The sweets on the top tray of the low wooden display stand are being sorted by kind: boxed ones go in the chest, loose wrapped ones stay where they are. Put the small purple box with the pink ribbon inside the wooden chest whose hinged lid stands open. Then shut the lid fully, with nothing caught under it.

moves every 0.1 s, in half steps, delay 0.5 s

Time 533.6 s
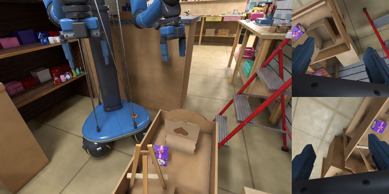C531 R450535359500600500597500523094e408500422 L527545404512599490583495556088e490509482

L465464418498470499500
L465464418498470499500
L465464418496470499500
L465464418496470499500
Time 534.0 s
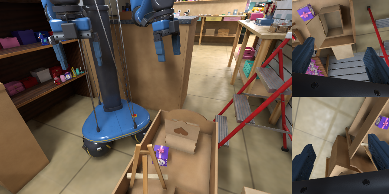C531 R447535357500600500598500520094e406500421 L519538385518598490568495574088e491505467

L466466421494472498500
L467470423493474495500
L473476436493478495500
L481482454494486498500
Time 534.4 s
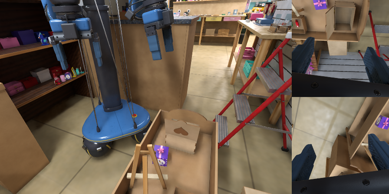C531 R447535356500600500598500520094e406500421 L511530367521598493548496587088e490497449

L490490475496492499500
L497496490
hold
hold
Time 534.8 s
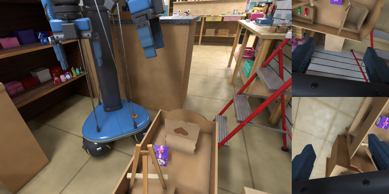C531 R447535356500600500598500520094e406500421 L503523349525597495528498596088e486483432

hold
R500502500 L499502502
R500506500e500508500 L499506502e501510503
R500514500e500516500 L502514501e500516500
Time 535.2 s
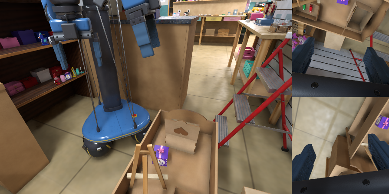C531 R447535356500600500598500520094e406500421 L501522344526596494523499597088e484477427

R500520500e500524500 L502522501e500524500
R500526500e500528500 L500528500e500530500
R500534500e499536502 L500534500e500536500
R500540500e499540502 L500540500e500540500
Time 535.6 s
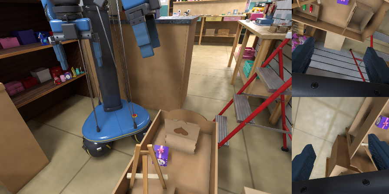C531 R447535356500600500598500520094e406500421 L501522344526596494523500597088e484477427

R499546502e499542502 L500546500e499542502
R500552500e499542504 L500550500e499542502
R500546500e499542502 L500544500e499542502
R500540500e499542502 L499540502e499542502
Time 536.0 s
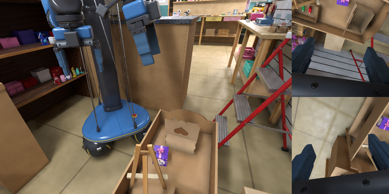C531 R447541356500600500598500520094e406505421 L501528345526596494523500597088e484482427

R500538500e500540500 L499538502e500542500
R499538502e500540500 L500540500e500540500
R499540502e499540502 L500540500e500540500
R500542500e499540502 L500540500e500540500
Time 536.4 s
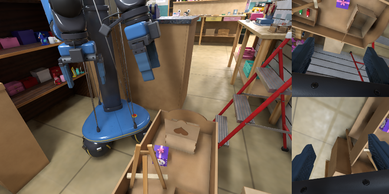C531 R447552356500600500598500520094e406514421 L502539344526596494523500597088e484491427

R500538500e500540500 L500538500e500540500
R500538500e500540500 L500540500e500542500
R500538500e500540500 L500538500e500542500
R500540500e500542500 L499540502e499542502
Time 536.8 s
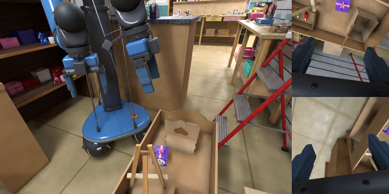C531 R447561357500600500598500520094e406523421 L501548344526596494523500597088e484501427

R500540500e500542500 L500540500e500542500
R500542500e499542502 L500542500e500542500
R500540500e500540500 L500540500e500542500
R499540502e499540502 L499542502e499542502
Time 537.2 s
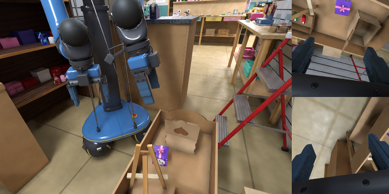C531 R447570356500600500598500520094e406532421 L502557344526596494523500597088e484510427

R499540502e499540502 L499540502e499540502
R500538500e500540500 L500536500e500540500
R500540500e500542500 L500538500e500542500
R500542500e500542500 L500542500e500542500
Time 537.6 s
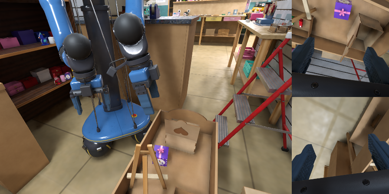C531 R447580356500600500598500520094e406541421 L501566344526596494523500597088e484519427

R500538500e500540500 L500540500e500540500
R500538500e500540500 L500538500e500540500
R500540500e500540500 L500540500e500542500
R500540500e500542500 L500540500e500542500
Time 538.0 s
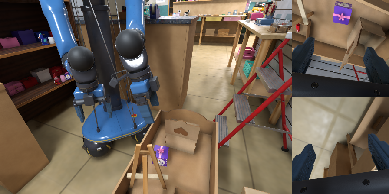C531 R447589356500600500598500520094e406550421 L501575345526596494523500597088e484528427

R500540500e500542500 L500540500e500542500
R500542500e499542502 L500542500e499542502
R499540502e499540502 L500540500e499542502
R499538502e499540502 L499538502e500542500
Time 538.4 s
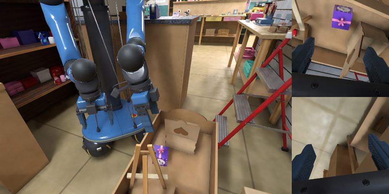C531 R447598356500600500598500520094e406560421 L501584344526596494523500597088e484537427

R500540500e500540500 L499540502e500542500
R500542500e500540500 L500542500e500542500
R500540500e500540500 L500540500e500542500
R500534500e502540501 L500534500e500540500
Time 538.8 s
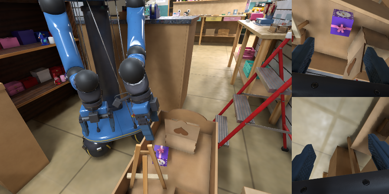C531 R447607356500600500598500520094e406569421 L501594344526596494523500597088e484547427

R500526500e503538499 L500528500e500540500
R500520500e503530499 L500520500e500530500
R502514501e500518500 L500512500e500518500
R502508501 L500506500
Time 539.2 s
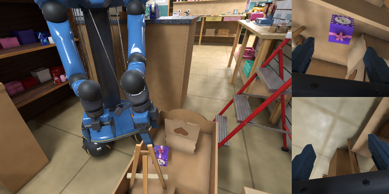C531 R447616356500600500598500520094e406578421 L501603344526596494523500597088e484556427

hold
hold
hold
L509518499
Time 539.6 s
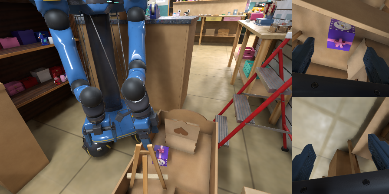C531 R447622356500600500598500520094e406586421 L501609344526596494523500597088e484564427

L518536498
L525550497
L526556495
L520556497
L516550497498502499468
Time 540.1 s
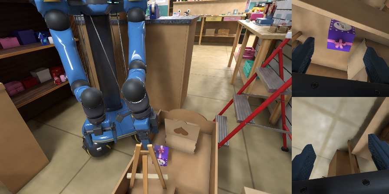C531 R447623356500600500598500520094e406587421 L501609344526596494523500597088e484565427

L514542497
L510534497
L505520498
hold
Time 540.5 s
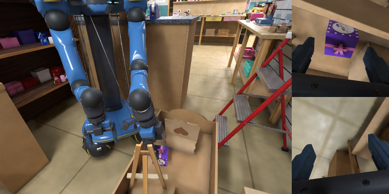C531 R447623356500600500598500520094e406587421 L506620344526596494523499597088e487564427

hold
hold
hold
L495482496500502500500
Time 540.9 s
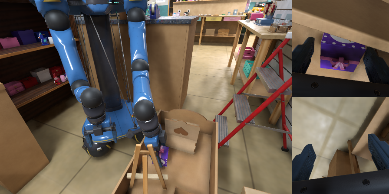C531 R447623356500600500598500520094e406587421 L509629343526596494524500597087e488563426

L492460488499504497500
L483438477496512494500
L476422472495520492500
L469414473493526489500
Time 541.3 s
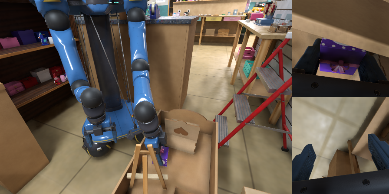C531 R447623356500600500598500520094e406587421 L510630343526596493524500597062e488563426

L464416482492532488500
L463428501493534491500
L466440521493534495500
L474456539493536495500
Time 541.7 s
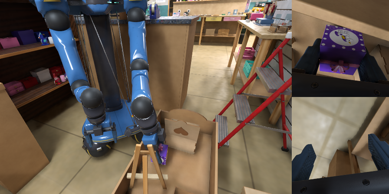C531 R447623356500600500598500520094e406587421 L508622340528596491528501596062e487562425

L482470553494538498500
L491482563497536501500
L500492568499536502500
L508502569502538501500
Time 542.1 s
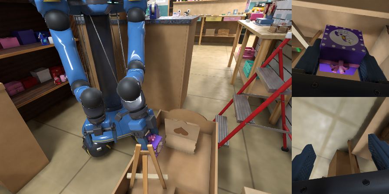C531 R447623356500600500598500520094e406587421 L500604337531592478550504586062e482566428

L517506567502536501500
L527510559504536501500
L534512551506538502500
L539512545506536500500
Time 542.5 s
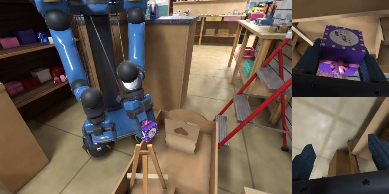C531 R447623356500600500598500520094e406587421 L496596348524591466572507569062e482578440

L543512538506536500500
L548510527507536498500
L552510520505536498500
L556508511505536498500
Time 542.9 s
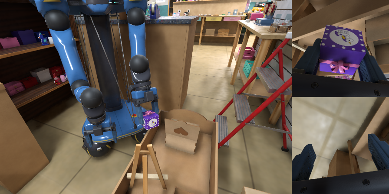C531 R447623356500600500598500520094e406587421 L499597362513591461589507545062e486586452

L557508502508536497500
L560506495508536497500
L562504489506536496500
L560504482506534496500
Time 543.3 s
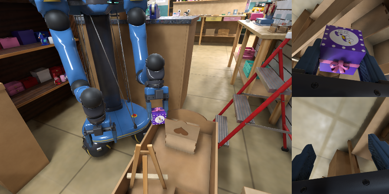C531 R447623356500600500598500520094e406587421 L509600370502593463598505518062e492588457

L558504477506532496500
L546504479504524495500
L530504484501516496500
L514502490501508496500
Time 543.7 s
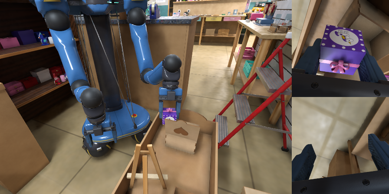C531 R447623356500600500598500520094e406587421 L522602371494595468599503490062e500585454

hold
L500500500
hold
L500502500
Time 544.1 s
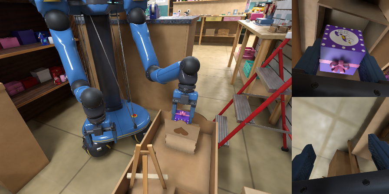C531 R447623356500600500598500520094e406587421 L534603366490596474594501467062e508579447

L500518500
L500536500
L500550500
L500560500
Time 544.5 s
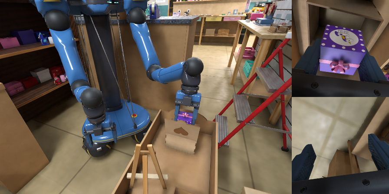C531 R447623356500600500598500520094e406587421 L536603365491596475593500464062e509577446

L500566500
L500564500
L499552502
L499540502
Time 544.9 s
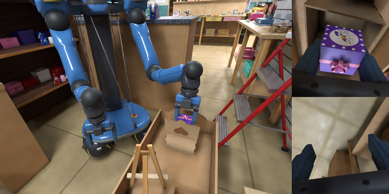C531 R447623356500600500598500520094e406587421 L536608365491596475593500464062e508578447

L500530500
L500522500500498500515
L500510500500500500510
hold
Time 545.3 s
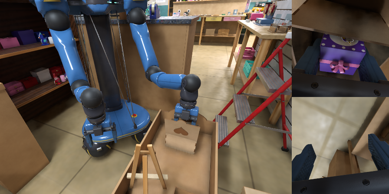C531 R447623356500600500598500520094e406587421 L536620365490596476593500464062e507581449

hold
hold
hold
hold
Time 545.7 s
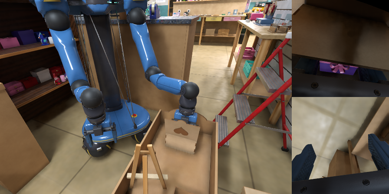C531 R447623356500600500598500520094e406587421 L536629365491596475593500464062e506582451

hold
L500480500
L500460500
L500442500
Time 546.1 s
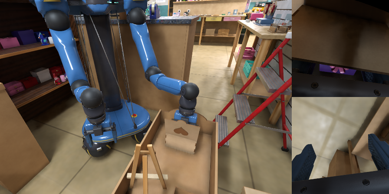C531 R447623356500600500598500520094e406587421 L536630365491596475593500464072e506582451

L500432500498502499503
L500430500495514496503
L503436499495526492487
L503446497493532489500
L503456497492534488474
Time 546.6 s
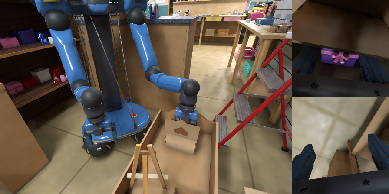C531 R447623356500600500598500520094e406587421 L536624365491596475593500464072e506581450

L503464497492534488500
L502468494492534488473
L501468492492534488500
L501470492492534486500
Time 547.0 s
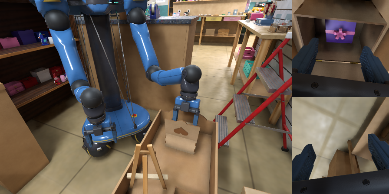C531 R447623356500600500598500520094e406587421 L536610365491596473589495454075e508580448

L501470492492534486500
L499470491492534486500
L499472491492534486500
L497474490494534487500
